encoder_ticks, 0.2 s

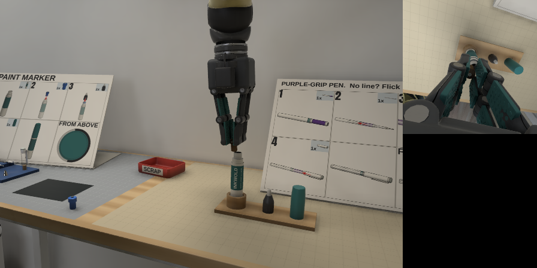R joints 143 10 40 102 -40 -60 23, 694 10 155, 4 -6 -100, 50 -87 7, 12. Torso joints 405. Camera 272 -453 269, 59 79 -18, 81 -59 2
3680,2166,2508,3212,1591,1364,2314,12,405

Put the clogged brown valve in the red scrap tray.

3680,2166,2508,3213,1591,1365,2313,0,405
